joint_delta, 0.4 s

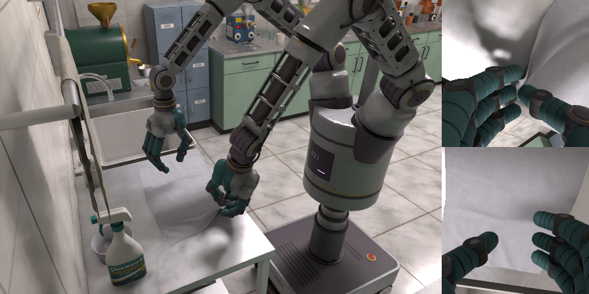R joints -12 49 -20 87 -7 45 -9, 766 -214 977, 1 0 -100, 98 21 1, 55, tips 0 -43 232, 37 40 234, 0 40 234, -37 41 234. L joints -9 46 -14 108 20 28 117, 645 71 924, 0 -34 -94, 71 -66 24, 0, tips 0 19 230, 37 -1 233, 0 -9 235, -37 -2 233. Torso joints 176. Camera 1034 857 1695, -36 -78 -52, -91 42 0

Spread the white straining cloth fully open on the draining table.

R540470471539512477521501t500500500i500500501m500500500r500500500 L311549364487406509685500t500495498i500500500m500506498r500500500 T501
